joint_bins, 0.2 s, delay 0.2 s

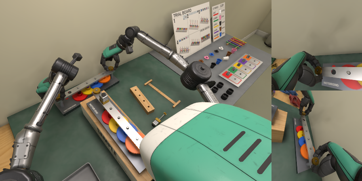R joints 123 25 -85 48 111 -72 -33, 735 -125 92, 0 0 -100, 57 82 0, 23, tips 15 26 125, 24 65 125, 6 65 125, -10 40 66, -21 39 60. L joints 126 28 -90 75 64 -95 80, 704 164 91, 0 0 -100, -80 -60 0, 24, tips 15 -26 125, 24 -64 126, 6 -66 125, -10 -40 66, -21 -39 60. Torso joints 82. Base. Camera 201 189 621, 48 -46 -75, -62 -78 8

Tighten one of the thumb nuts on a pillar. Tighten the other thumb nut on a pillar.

143 132 105 155 94 138 220 16 128 128 128 128 126 128 128 127 128 128 128 126 128 128 127 119 144 141 133 147 160 54 13 128 124 126 128 130 128 128 130 127 128 128 127 129 128 127 128 128 128 128
